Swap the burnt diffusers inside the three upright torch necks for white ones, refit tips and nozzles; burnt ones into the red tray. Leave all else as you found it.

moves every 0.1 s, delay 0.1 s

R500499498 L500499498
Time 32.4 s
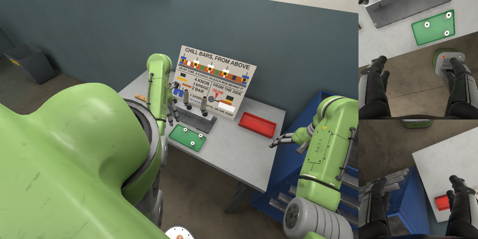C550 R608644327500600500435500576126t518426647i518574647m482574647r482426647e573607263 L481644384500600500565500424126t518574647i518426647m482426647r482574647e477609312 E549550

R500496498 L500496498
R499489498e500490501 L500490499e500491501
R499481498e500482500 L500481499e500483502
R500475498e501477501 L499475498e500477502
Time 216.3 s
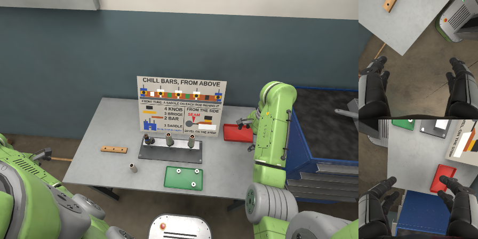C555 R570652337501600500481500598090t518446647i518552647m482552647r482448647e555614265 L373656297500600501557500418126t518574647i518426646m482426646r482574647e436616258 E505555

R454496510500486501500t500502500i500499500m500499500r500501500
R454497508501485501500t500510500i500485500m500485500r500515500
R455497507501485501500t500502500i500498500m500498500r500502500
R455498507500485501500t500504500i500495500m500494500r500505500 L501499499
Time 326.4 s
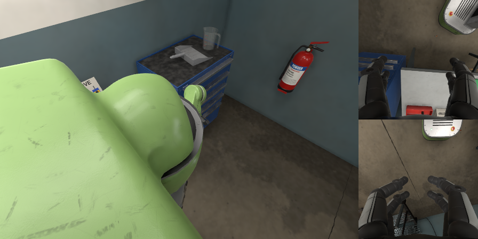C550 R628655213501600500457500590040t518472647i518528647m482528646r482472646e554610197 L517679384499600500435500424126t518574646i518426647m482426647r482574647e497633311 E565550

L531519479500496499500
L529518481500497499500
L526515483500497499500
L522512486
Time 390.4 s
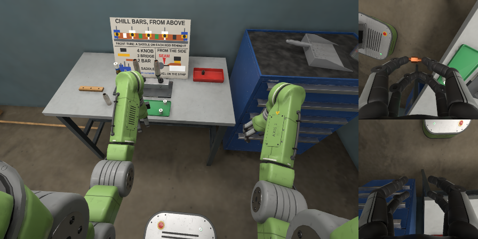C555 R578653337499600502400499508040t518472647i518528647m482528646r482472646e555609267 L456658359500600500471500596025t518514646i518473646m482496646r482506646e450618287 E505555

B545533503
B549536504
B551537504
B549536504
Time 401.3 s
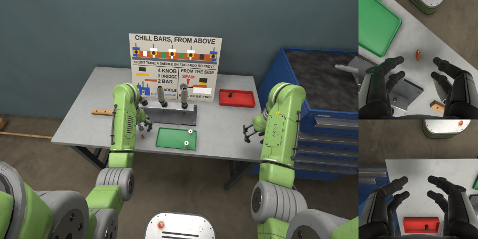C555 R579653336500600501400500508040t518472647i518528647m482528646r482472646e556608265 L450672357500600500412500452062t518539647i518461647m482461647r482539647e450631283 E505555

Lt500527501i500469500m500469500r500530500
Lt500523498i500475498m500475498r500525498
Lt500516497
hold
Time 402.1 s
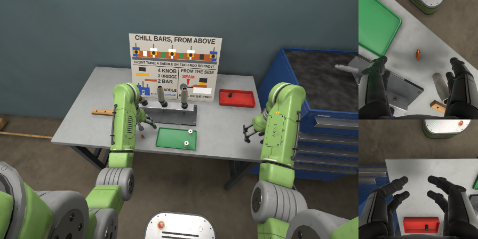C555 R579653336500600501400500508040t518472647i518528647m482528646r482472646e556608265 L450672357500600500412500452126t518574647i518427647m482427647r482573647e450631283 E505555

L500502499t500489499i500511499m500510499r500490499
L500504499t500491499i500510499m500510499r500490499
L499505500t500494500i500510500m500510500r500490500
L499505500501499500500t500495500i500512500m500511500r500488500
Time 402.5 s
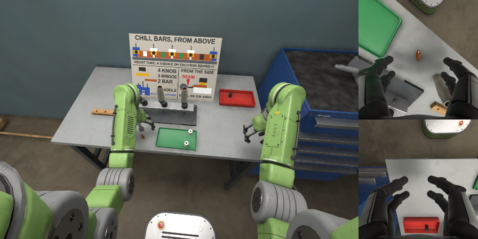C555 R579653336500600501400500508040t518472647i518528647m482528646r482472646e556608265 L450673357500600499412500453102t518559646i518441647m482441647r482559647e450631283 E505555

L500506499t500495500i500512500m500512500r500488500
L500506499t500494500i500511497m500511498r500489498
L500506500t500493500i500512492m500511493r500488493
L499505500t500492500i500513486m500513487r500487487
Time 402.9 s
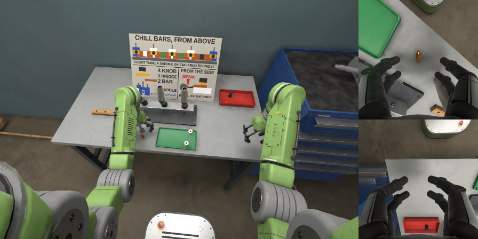C555 R579653336500600501400500508040t518472647i518528647m482528646r482472646e556608265 L450676358500600500412500452080t518552647i518456645m482455646r482545646e450632282 E505555

L499505500t500491497i500512487m500512486r500488486
L499506499t500491494i500510492m500511491r500490491
L500505499t500491490i500510497m500510496r500490496
Lt500488487i500506499m500508499r500494499
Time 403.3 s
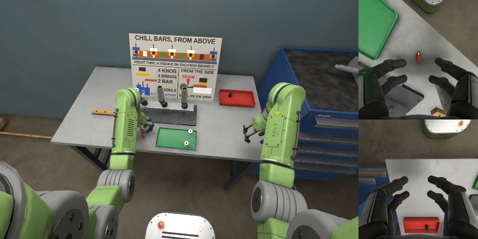C555 R579654336500600501400500508040t518472647i518528647m482528646r482472646e556608264 L450679358500600500412500452053t518540642i518471631m482471631r482529631e450633282 E505555

L500501499t500489491i500505500r500495500
Lt500492495m500503500r500497500
Lt500494499i500502500
Lt500495499
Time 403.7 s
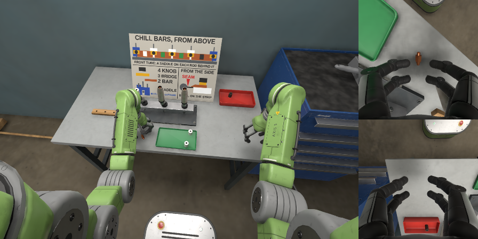C555 R579653336500600501400500508040t518472647i518528647m482528646r482472646e556608265 L450679358500600500412500452034t518527631i518477631m482477631r482523631e450633282 E505555

Lt500495500
Lt500497500
hold
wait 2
L500501499
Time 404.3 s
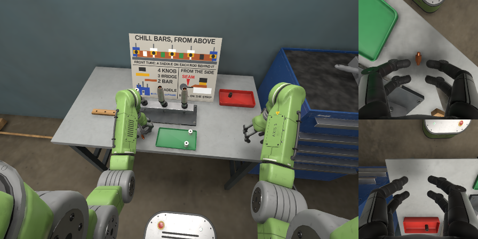C555 R579653336500600501400500508040t518472647i518528647m482528646r482472646e556608265 L450679358500600500412500452028t518522631i518478631m482478631r482522631e450633282 E505555

L500503498
L500505498
L500505499
L500505499
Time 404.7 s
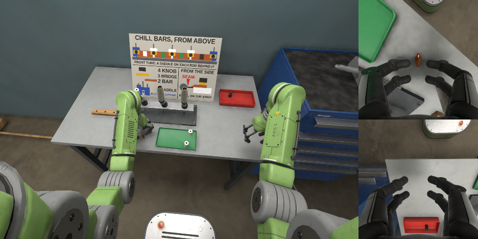C555 R579653336500600501400500508040t518472647i518528647m482528646r482472646e556608265 L450681358500600500412500452028t518522631i518478631m482478631r482522631e450634281 E505555

L500505499
L500504499
L500502499
L500502499
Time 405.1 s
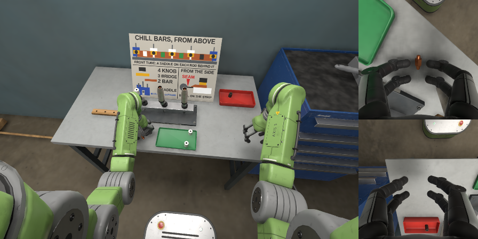C555 R579653336500600501400500508040t518472647i518528647m482528646r482472646e556608265 L450683357500600500412500452028t518522631i518478631m482478631r482522631e450634281 E505555

hold
L500501499
L500501499
L500502499
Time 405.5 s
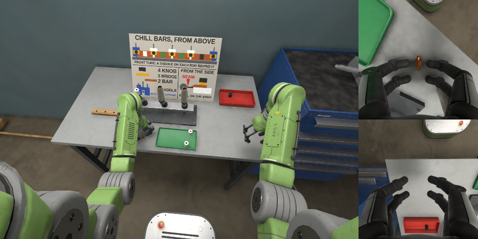C555 R579653336500600501400500508040t518472647i518528647m482528646r482472646e556608265 L450684357500600500412500452028t518522631i518478631m482478631r482522631e450635281 E505555

L500502499
L500499499
hold
hold
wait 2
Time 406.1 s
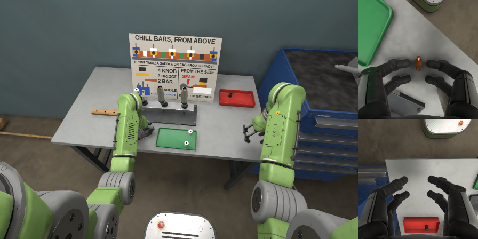C555 R579653336500600501400500508040t518472647i518528647m482528646r482472646e556608265 L450684357500600500412500452028t518522631i518478631m482478631r482522631e450635281 E505555

hold
Lm500501500r500499500
Lt500496500i500505500m500505500r500495500
Lm500505500r500495500
Lt500496500i500505500m500505500r500495500
Lt500497500i500505500m500505500r500495500
Lt500497500i500505500m500505500r500495500
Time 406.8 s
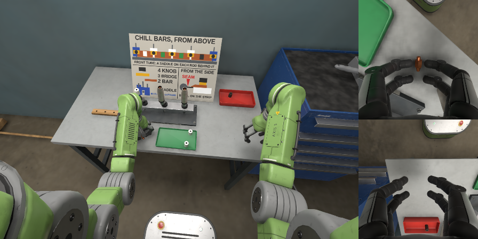C555 R579653336500600501400500508040t518472647i518528647m482528646r482472646e556608265 L450684357500600500412500452019t518517631i518483631m482483631r482517631e450635281 E505555

Lt500497500i500505500m500505500r500495500
Lt500496500i500505500m500505500r500495500
Lt500499500i500501500m500505500r500495500
L500500499t500501500m500505500r500495500
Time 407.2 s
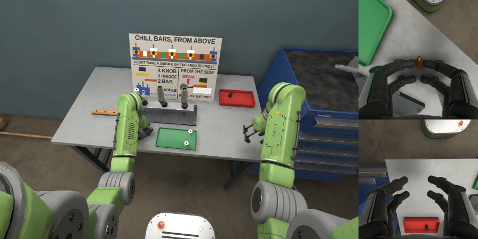C555 R579653336500600501400500508040t518472647i518528647m482528646r482472646e556608265 L450684357500600500412500452011t518514631i518487631m482489631r482511631e450635281 E505555

L500501499t500502499i500500499m500505500r500495500
Lt500498499i500502499m500501499r500499499
Lt500495498i500506497m500504497r500496497
Lt500493497i500510495m500507495r500493495
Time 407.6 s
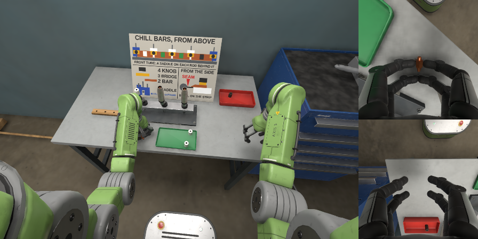C555 R579654336500600501400500508040t518472647i518528647m482528646r482472646e556608265 L450685357500600500412500452012t518515631i518487631m482493631r482507631e450635281 E505555

Lt500493496i500511494m500509494r500491494
L499501499t500492496i500512494
hold
Lt500493497i500511495
L500500499
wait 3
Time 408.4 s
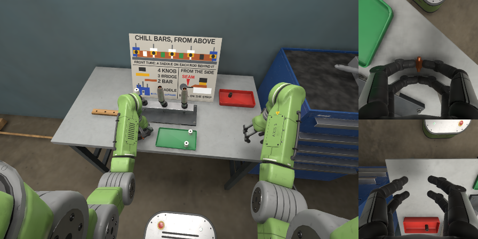C555 R579653336500600501400500508040t518472647i518528647m482528646r482472646e556608265 L450685357500600500412500452009t518513630i518489630m482494629r482506629e450635281 E505555

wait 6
L500499500
L500497500
L499494500
L499493499
hold
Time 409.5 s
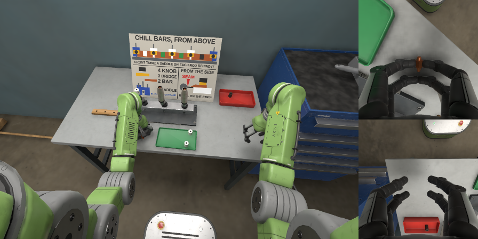C555 R579653336500600501400500508040t518472647i518528647m482528646r482472646e556608265 L450683358500600500412500452009t518513630i518489630m482494629r482506629e450635281 E505555

L500498499
hold
hold
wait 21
L500495500
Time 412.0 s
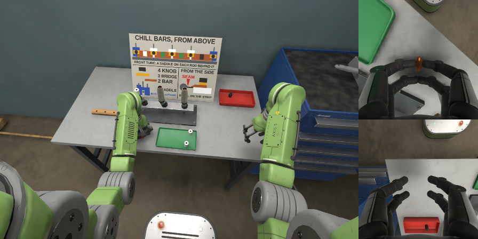C555 R579653336500600501400500508040t518472647i518528647m482528646r482472646e556608265 L450683357500600500412500452009t518513630i518489630m482494629r482506629e450634281 E505555

L500491500501500500500
L500487499504500501500
L500486498507500504500
L500484499509500505500
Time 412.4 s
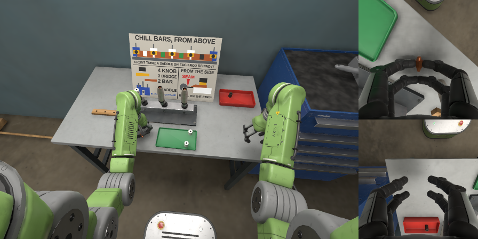C555 R579654336500600501400500508040t518472647i518528647m482528646r482472646e556608264 L450679358499600504412501452009t518513630i518489630m482494629r482506629e450634280 E505555

L501482499510500506500
L501481500511500506500
L501480501511500506500
L501479502512500507500
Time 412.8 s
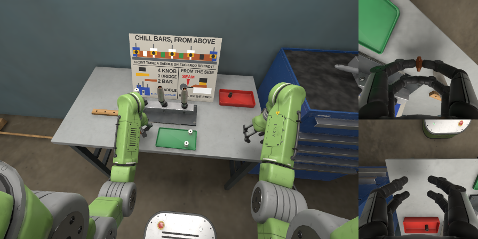C555 R579653336500600501400500508040t518472647i518528647m482528646r482472646e556608265 L450671358490597520412501452009t518513630i518489630m482494629r482506629e451636274 E505555

L501479503513500508500
L502478503513500508500
L502477503514500508500
L502477504514500508500
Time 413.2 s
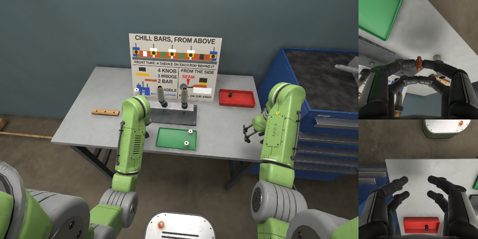C555 R579654336500600501400500508040t518472647i518528647m482528646r482472646e556608265 L450661360479590538412500452009t518513630i518489630m482494629r482506629e453638268 E505555

L502477506515500508500
L502476507515500508500
L502476507515500508500
L503476508515500508500
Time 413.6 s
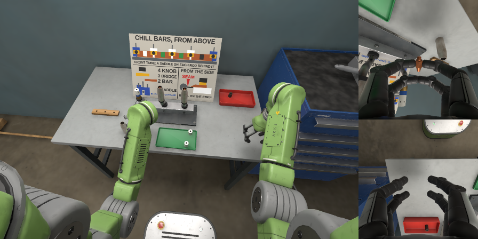C555 R579654336500600501400500508040t518472647i518528647m482528646r482472646e556608265 L451650364469576557412500452009t518513630i518489630m482494629r482506629e453639263 E505555

L502477509516500509500
L502478509516500509500
L502479509515500508500
L503479511515500508500
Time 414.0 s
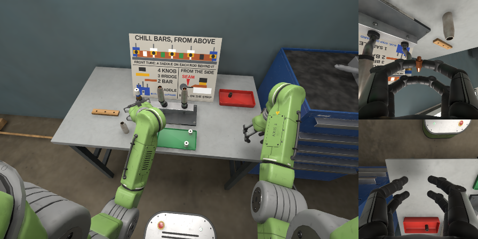C555 R579654336500600501400500508040t518472647i518528647m482528646r482472646e556608265 L452640369460557572412500452009t518513630i518489630m482494629r482506629e453640259 E505555

L502481512515500508500
L501482512514500508500
L501483512514501508500
L500485513514501508500
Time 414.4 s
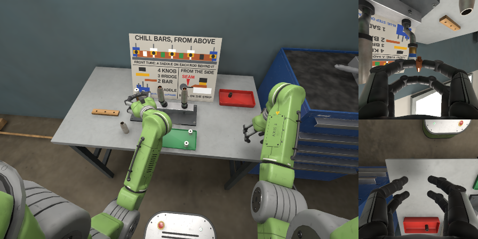C555 R579654336500600501400500508040t518472647i518528647m482528646r482472646e556608265 L453631374455535582412500452009t518513630i518489630m482494629r482506629e454641258 E505555

L498487513513500507500
L498489513512500506500
L497490513511500506500
L497492512510500506500
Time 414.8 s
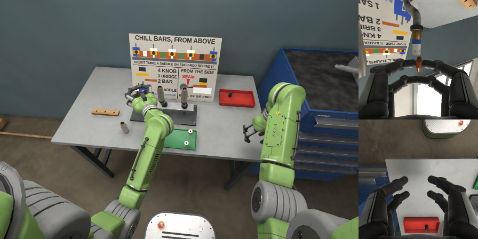C555 R579654336500600501400500508040t518472647i518528647m482528646r482472646e556608265 L452625381452515587412500452009t518513630i518489630m482494629r482506629e454642259 E505555

L497494511509500505500
L496496510507501504500
L495499510504501502500
L495499509
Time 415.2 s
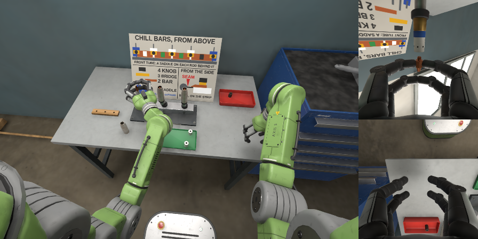C555 R579654336500600501400500508040t518472647i518528647m482528646r482472646e556608265 L451623386452501588412499452009t518513630i518489630m482494629r482506629e454643261 E505555

L496499507
L497500504
hold
L500499499
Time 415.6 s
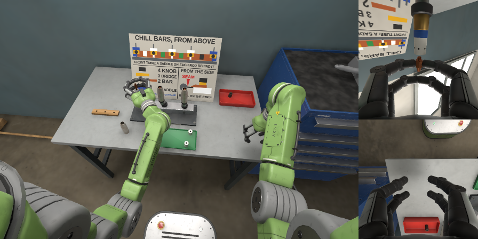C555 R579654336500600501400500508040t518472647i518528647m482528646r482472646e556608265 L450623389452501588412500452009t518513630i518489630m482494629r482506629e455642264 E505555

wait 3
L500500498
L500501498
L499502498
L499503498
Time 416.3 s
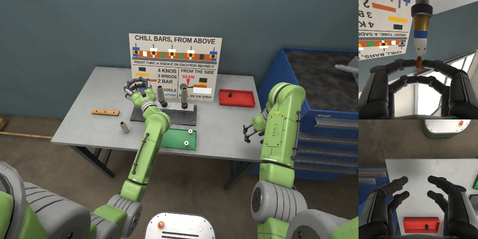C555 R579654336500600501400500508040t518472647i518528647m482528646r482472646e556608265 L450623389452501588412500452009t518513630i518489630m482494629r482506629e455642263 E505555

hold
hold
L500500499
hold
hold
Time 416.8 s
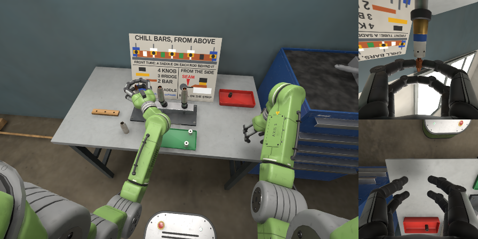C555 R579654336500600501400500508040t518472647i518528647m482528646r482472646e556608265 L450625389452501588412500452009t518513630i518489630m482494629r482506629e455642263 E505555

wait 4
L499500498
hold
L500500499
L500501499
hold
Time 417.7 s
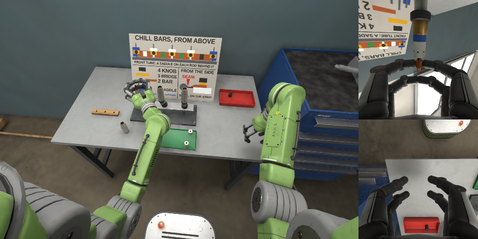C555 R579654336500600501400500508040t518472647i518528647m482528646r482472646e556608265 L450625389452501588412500452009t518513630i518489630m482494629r482506629e454642263 E505555

L500499499
L499499499
hold
hold
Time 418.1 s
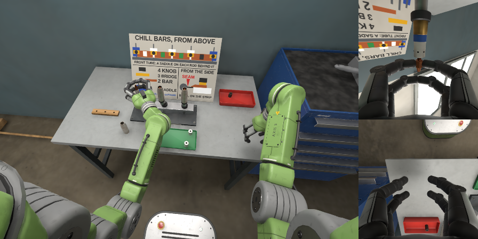C555 R579654336500600501400500508040t518472647i518528647m482528646r482472646e556608265 L450625389452501588412500452009t518513630i518489630m482494629r482506629e454642263 E505555

hold
hold
hold
hold
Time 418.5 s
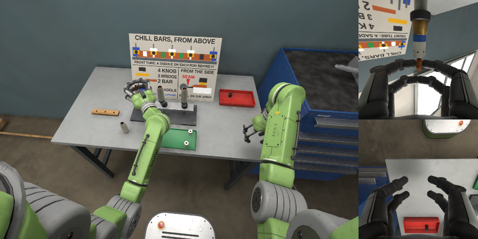C555 R579654336500600501400500508040t518472647i518528647m482528646r482472646e556608265 L450625388452501588412500452009t518513630i518489630m482494629r482506629e454642263 E505555

L500499499
L500499500
L499499501
hold
L499499500
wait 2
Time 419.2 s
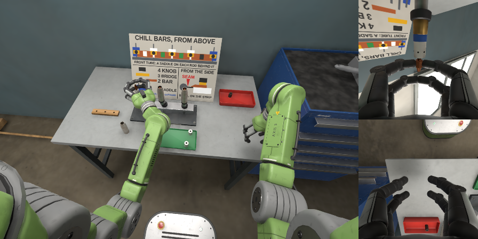C555 R579654336500600501400500508040t518472647i518528647m482528646r482472646e556608265 L449624389452501588412500452009t518513630i518489630m482494629r482506629e455642263 E505555

L499500499
hold
L500501499
hold
L500500499
hold
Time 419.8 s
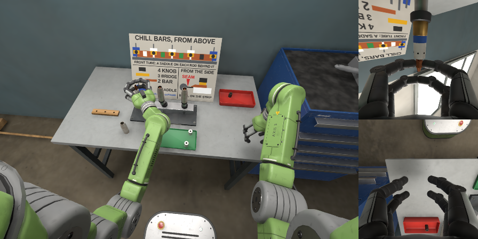C555 R579654336500600501400500508040t518472647i518528647m482528646r482472646e556608265 L449625389452501588412500452009t518513631i518489630m482494629r482506629e455642263 E505555

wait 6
L500499499500502500500
L500499499500505500500
L500499499501507500500
L500499499501507500500
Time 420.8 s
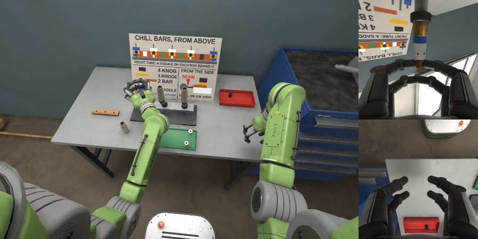C555 R579653336500600501400500508040t518472647i518528647m482528646r482472646e556608265 L450625389456501590410500456009t518513631i518489630m482494629r482506629e454643262 E505555

L500499499500507500500
L500499499500507500500
L500499500500507500500
L500499500500507500500
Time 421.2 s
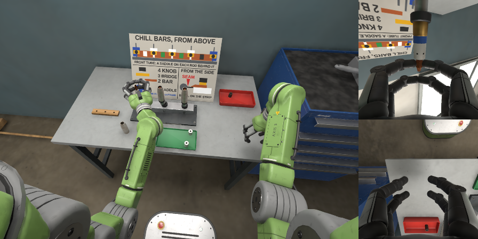C555 R579653336500600501400500508040t518472647i518528647m482528646r482472646e556608265 L450625389465500594406500465008t518513631i518489630m482494629r482506629e452643258 E505555

L500499499500507500500
L500499499500507500500
L500500499500507500500
L500500499501507500500
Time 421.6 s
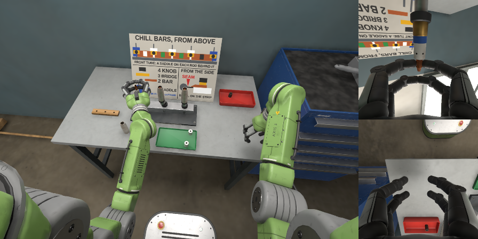C555 R579653336500600501400500508040t518472647i518528647m482528646r482472646e556608265 L450625389475501597403500475008t518513631i518489630m482494629r482506629e451643255 E505555

L500500499500507500500
L500499499500507500500
L500499500500507500500
L500499500500506500500
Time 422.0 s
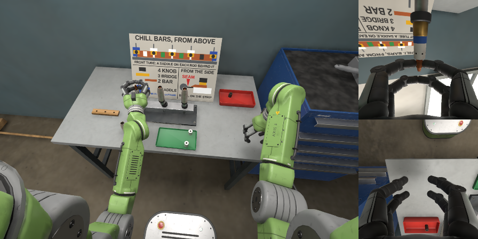C555 R579653336500600501400500508040t518472647i518528647m482528646r482472646e556608265 L450625389486501599401500486009t518513631i518489630m482494629r482506629e450643253 E505555

L500499499501504500500
hold
hold
hold
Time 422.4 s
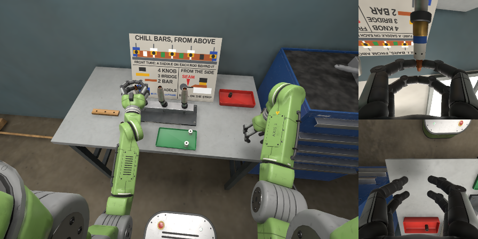C555 R579653336500600501400500508040t518472647i518528647m482528646r482472646e556608265 L450625389492500600400500492008t518513630i518489630m482494629r482506629e450642252 E505555

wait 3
Lt500496498i500506497m500505498r500495498
Lt500499500i500501500m500501500r500499500
Lt500501500i500499500m500499500r500501500
Lt500502500i500499500m500498500r500502500
Li500498499m500498499r500502499
Lt500502500i500497500m500497500r500503500
Lt500507500i500492500m500489500r500511500
Lt500511499i500490500m500486501r500514501
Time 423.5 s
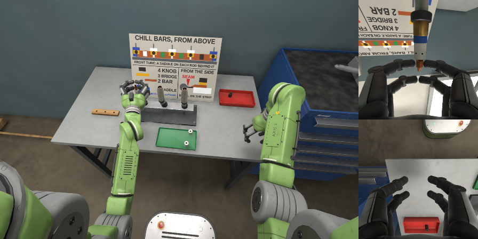C555 R579654336500600501400500508040t518472647i518528647m482528646r482472646e556608265 L450625389492500600400500492016t518517631i518486630m482491629r482510629e450642252 E505555

Lt500507500
Lt500501500i500496500
Lt500498500
Lt500498500
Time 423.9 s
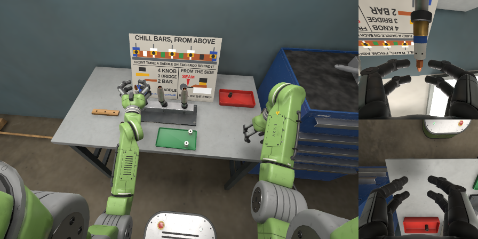C555 R579653336500600501400500508040t518472647i518528647m482528646r482472646e556608265 L450625389492500600400500492032t518525631i518477630m482478630r482522630e450642252 E505555

Lm500499500
hold
L499499498
L500500494
L501500489
L501499484
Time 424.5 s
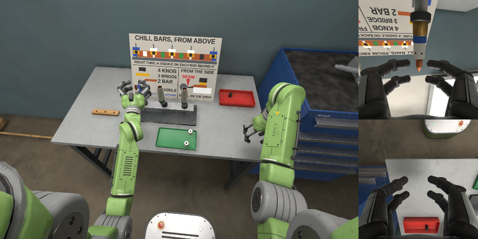C555 R579654336500600501400500508040t518472647i518528647m482528646r482472646e556608265 L450625388492500600400500492030t518523631i518477630m482477630r482523630e450642251 E505555

L501499481
L501498481
L501499485
L501500492
